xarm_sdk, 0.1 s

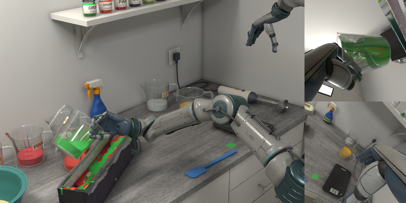R 570 -164 412, 0 0 -100, 99 13 0, 93, tips 15 -10 122, 21 103 119, 4 105 123, -13 105 119, -28 101 98. L 633 500 230, -48 87 11, -84 -41 -35, 0, tips 16 -40 121, 22 -52 120, 4 -55 122, -12 -59 118, -27 -56 107. Camera -519 1003 854, 78 -49 -38, -55 -84 -4
right.set_servo_cartesian([570.2, -164.0, 411.7, 179.9, 0.0, 97.3])
right.set_gripper_position(850)
right.move_thumb(14.8, -9.7, 122.0)
right.move_index(21.3, 103.4, 119.1)
right.move_middle(3.9, 105.1, 122.9)
right.move_ring(-12.6, 105.4, 119.5)
right.move_little(-28.4, 101.5, 98.4)
left.set_servo_cartesian([633.0, 499.9, 229.6, -73.4, 68.3, 44.1])
left.set_gripper_position(0)
left.move_thumb(15.7, -39.9, 121.5)
left.move_index(22.0, -51.8, 120.2)
left.move_middle(4.2, -54.9, 122.4)
left.move_ring(-12.0, -59.3, 118.4)
left.move_little(-26.6, -56.1, 107.3)

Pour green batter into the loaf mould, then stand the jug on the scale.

right.set_servo_cartesian([569.9, -164.2, 411.8, 179.9, 0.0, 97.3])
left.set_servo_cartesian([632.9, 499.8, 230.3, -73.4, 68.1, 44.2])
left.move_thumb(19.7, -70.9, 103.4)
left.move_index(20.7, -43.4, 117.1)
left.move_middle(4.9, -45.3, 117.7)
left.move_ring(-11.9, -56.9, 117.6)
left.move_little(-26.0, -55.4, 107.2)
